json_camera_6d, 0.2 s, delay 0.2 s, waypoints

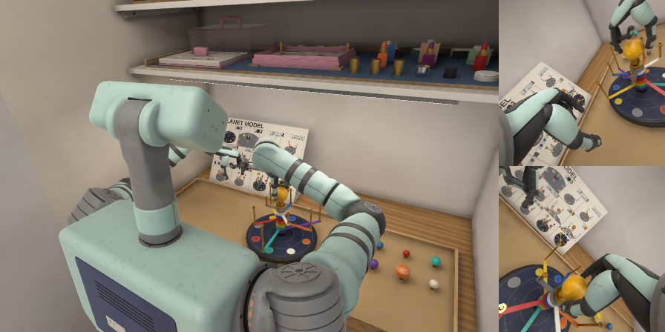R 99 81 975, 6 88 47, 54 -43 73, 32, tips 15 7 104, 12 67 105, 5 37 60. L -52 29 1092, 14 93 33, -89 27 -38, 32, tips 13 -9 105, 13 -69 105, 5 -36 63. Base. Camera 737, -6 -88 -48
{"right": {"position": [0.099, 0.081, 0.975], "rotation": [-0.841, -0.213, 0.498, 0.539, -0.425, 0.727], "gripper": 0.032, "thumb": [0.015, 0.007, 0.104], "index": [0.012, 0.067, 0.105], "middle": [0.005, 0.037, 0.060]}, "left": {"position": [-0.052, 0.029, 1.092], "rotation": [0.440, 0.242, -0.865, -0.887, 0.266, -0.377], "gripper": 0.032, "thumb": [0.013, -0.009, 0.105], "index": [0.013, -0.069, 0.105], "middle": [0.005, -0.036, 0.063]}, "base": [0.000, 0.000, 0.000]}

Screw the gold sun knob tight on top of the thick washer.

{"right": {"position": [0.099, 0.081, 0.975], "rotation": [-0.840, -0.212, 0.499, 0.540, -0.420, 0.729], "gripper": 0.021, "thumb": [-0.007, 0.016, 0.104], "index": [0.032, 0.059, 0.105], "middle": [0.005, 0.037, 0.059]}, "left": {"position": [-0.052, 0.029, 1.092], "rotation": [0.447, 0.240, -0.862, -0.884, 0.268, -0.384], "gripper": 0.033, "thumb": [0.013, -0.008, 0.104], "index": [0.013, -0.070, 0.105], "middle": [0.005, -0.036, 0.063]}, "base": [0.000, 0.000, 0.000]}
